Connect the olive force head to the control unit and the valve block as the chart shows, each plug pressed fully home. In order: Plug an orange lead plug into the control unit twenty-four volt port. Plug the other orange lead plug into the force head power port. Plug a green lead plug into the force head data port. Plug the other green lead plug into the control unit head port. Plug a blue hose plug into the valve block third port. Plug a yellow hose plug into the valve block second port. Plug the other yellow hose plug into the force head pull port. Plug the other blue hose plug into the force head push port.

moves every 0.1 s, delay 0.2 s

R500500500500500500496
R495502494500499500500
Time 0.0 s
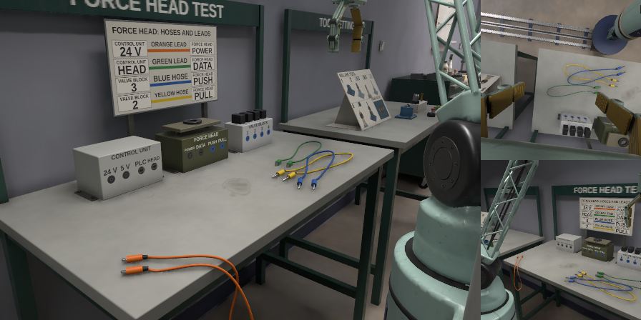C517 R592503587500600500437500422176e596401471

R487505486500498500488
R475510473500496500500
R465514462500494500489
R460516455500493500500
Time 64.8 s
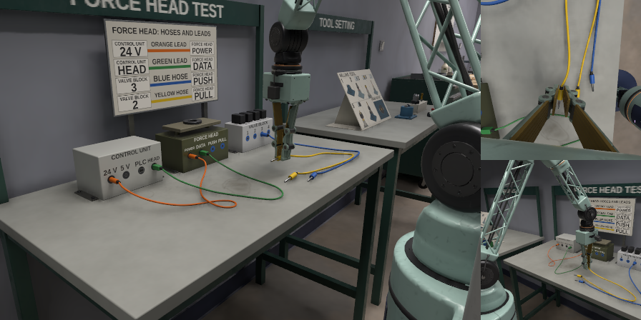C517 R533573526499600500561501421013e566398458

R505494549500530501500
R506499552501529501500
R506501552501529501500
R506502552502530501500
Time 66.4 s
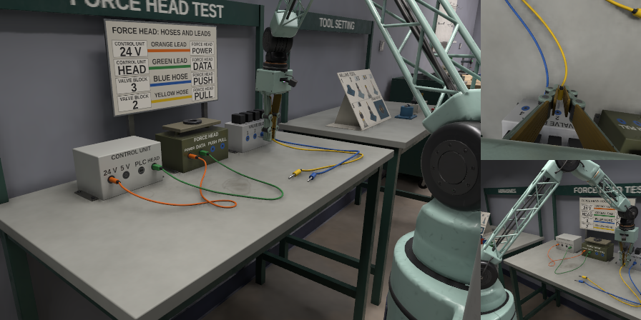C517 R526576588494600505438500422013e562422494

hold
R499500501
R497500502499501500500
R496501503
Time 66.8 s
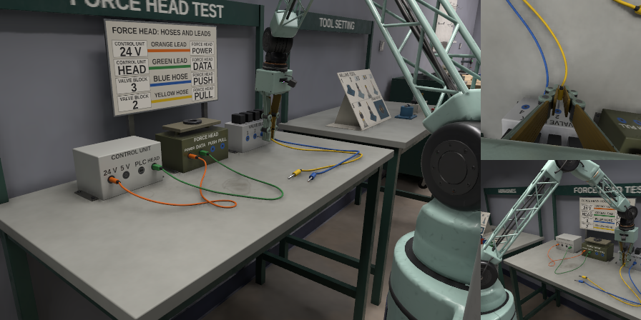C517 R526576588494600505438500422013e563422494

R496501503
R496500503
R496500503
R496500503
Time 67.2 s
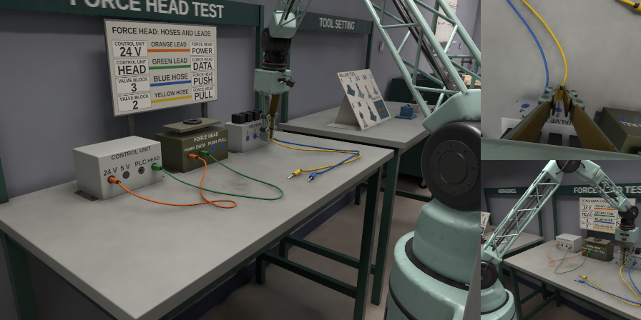C517 R525577589494600504437500422013e562423495

R495500503
R495500504
R495500504
R495500504
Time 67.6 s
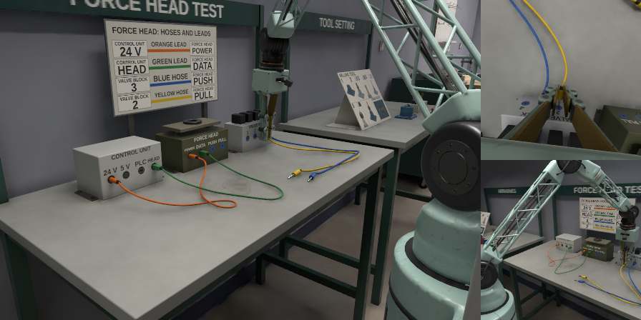C517 R523577590494600505437500422013e561424496

R495500503
R495500504
R494500504
R494500504
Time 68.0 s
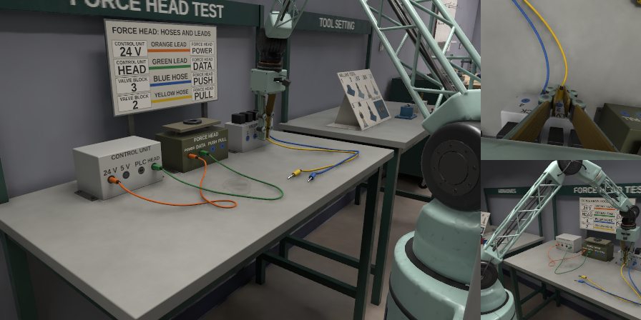C517 R522577591494600504437500422013e560425497

R494500504
R494500505
R493500506
R491500507
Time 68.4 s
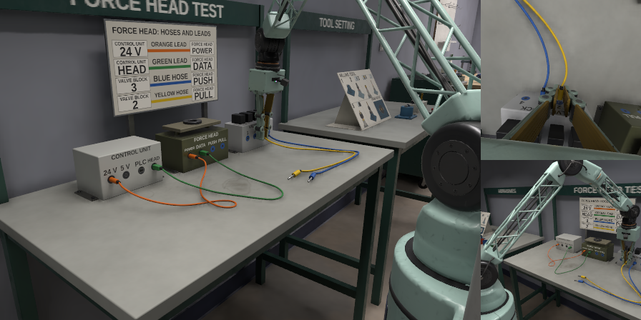C517 R520576593495600504437500422013e559426498

R491500506
R493500505
R493500505
R493500506
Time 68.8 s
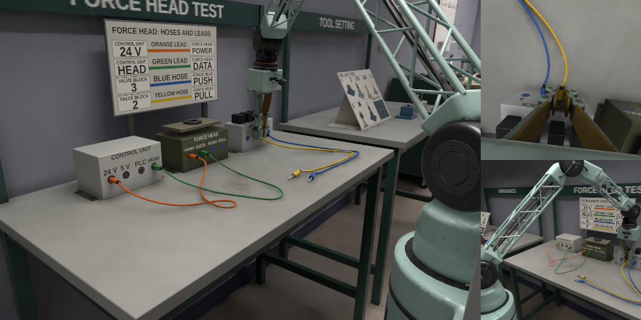C517 R518576594495600504437500422013e558428499

hold
R494500505
R496500503
R498500502
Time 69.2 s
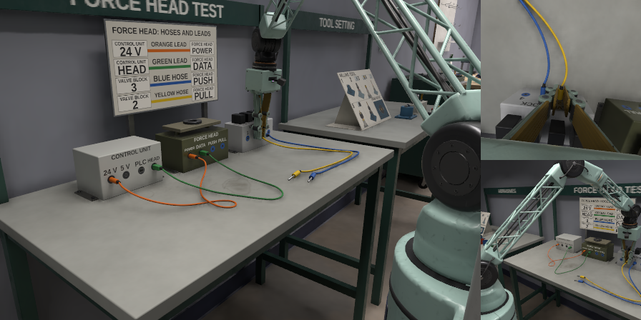C517 R518576594495600503437499422013e557428499

R499500500
R500500500
R500500499
hold
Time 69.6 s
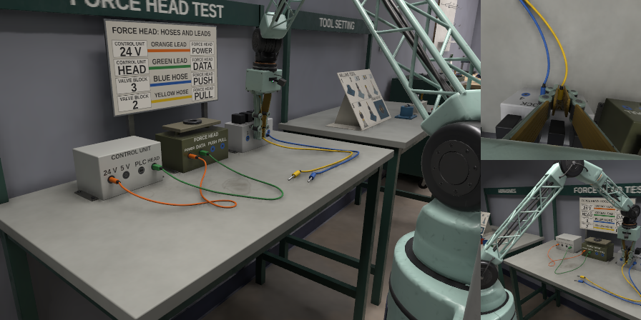C517 R518577594494600504437500422013e558427498

hold
R500499499500499500517
hold
hold
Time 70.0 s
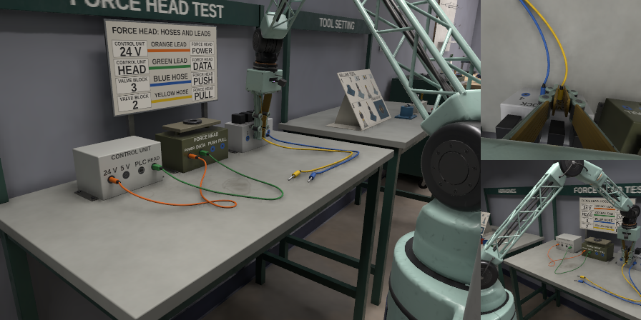C517 R518577594494600505437500422013e558427498

R500500500
R500498500
R501487499500498501500
R503473495500494500500
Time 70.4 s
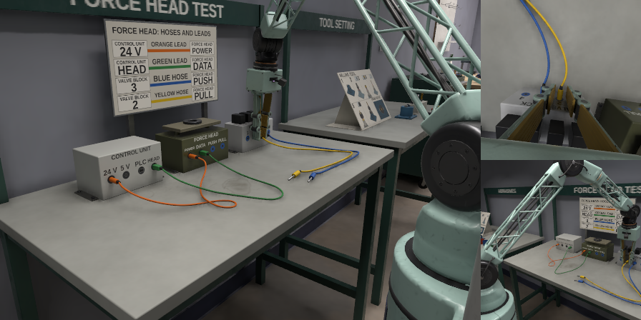C517 R518576594494600505438500422030e558427498

R508461483500486500500
R512460469499478499500
R517471455499473498500
R517487448498471497500
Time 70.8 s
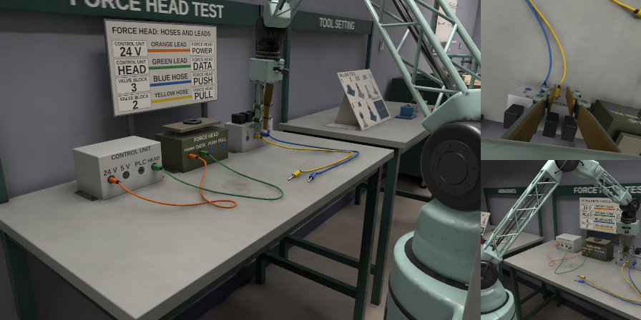C517 R521563587493600504453500412030e562418489

R518497443498470496500
R518499442498470496500
R518500441498470496500
R519501442498469496500
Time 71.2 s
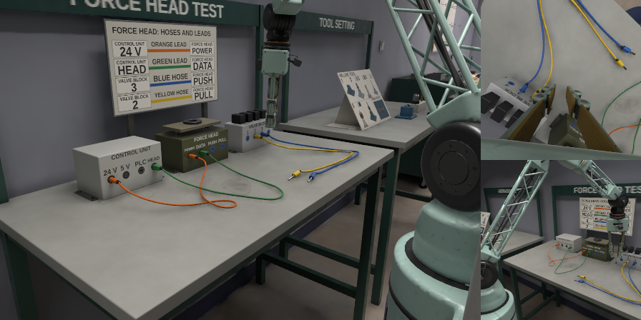C517 R528559565496600502494502400030e566406474

R519501442498469496500
R518502443498470496500
R518503443498470496500
R518508444499471496500
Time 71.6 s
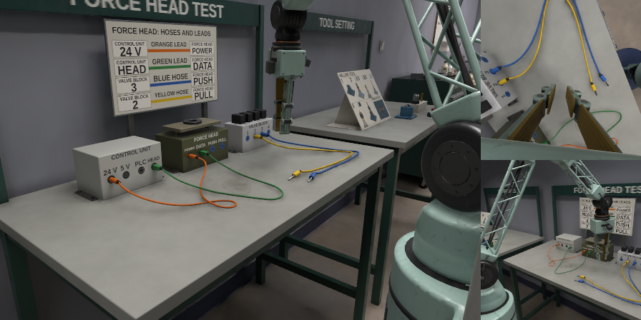C517 R536560542499600502537502407030e570397458

R516523450499472496500
R512536460499476497500
R508539476498484498500
R505531488498492499500
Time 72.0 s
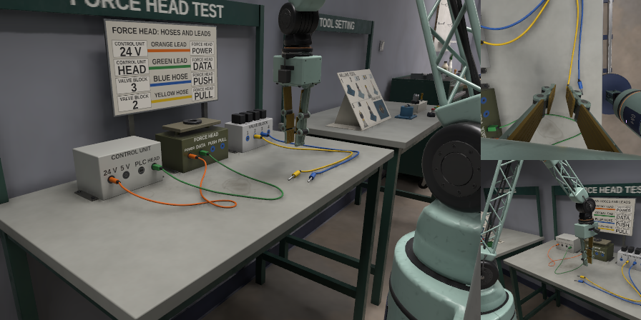C517 R542568521503600504570501429030e572393449

R502521496498496500500
R500513498499498500500
R500505499
hold
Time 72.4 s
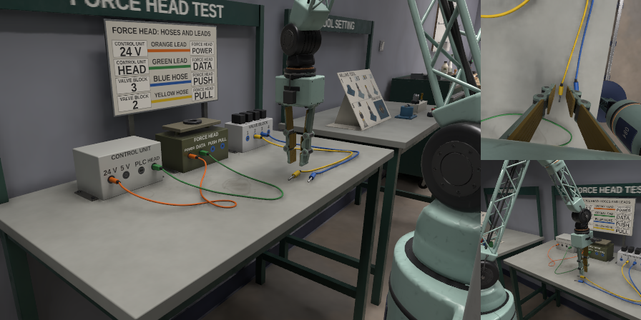C517 R543578518503600503576500435030e569396455

hold
R500505500500500500492
R501510500
R501516501500499500500
R502519500
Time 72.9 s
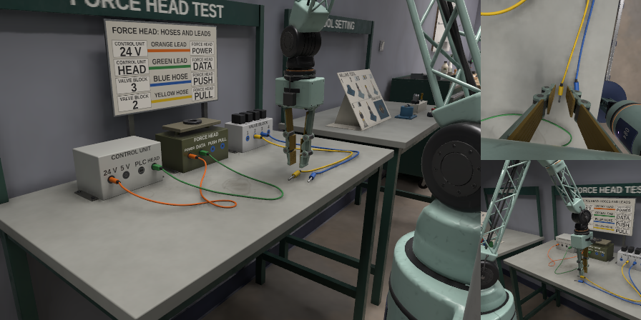C517 R543580518503600503576500435029e568397457

R501516501
R501509500
hold
hold
